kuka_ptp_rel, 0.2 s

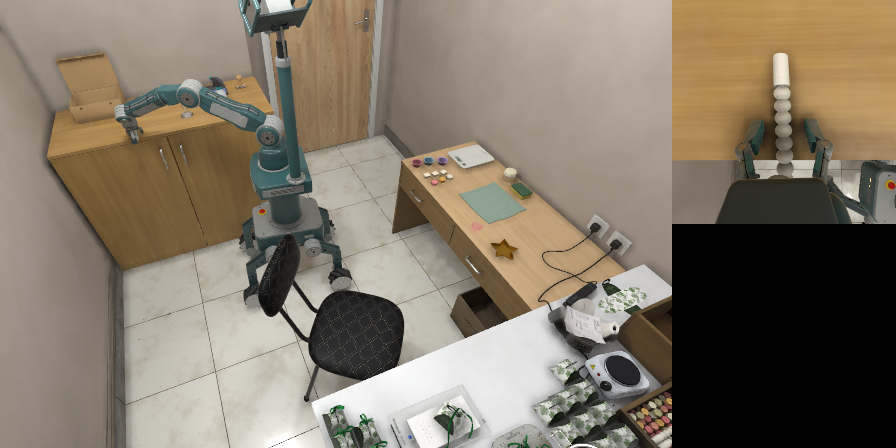R joints 17 55 58 -38 56 81, 675 -311 192, 10 -57 -82, -98 -18 1, 45. Base. Camera 79 1562 1249, -16 -68 -72, -97 23 -1

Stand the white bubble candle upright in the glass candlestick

PTP_REL {A1 0.01, A2 0.11, A3 -0.15, A4 0.06, A5 0.07, A6 -0.09}
GRIP(4.7)
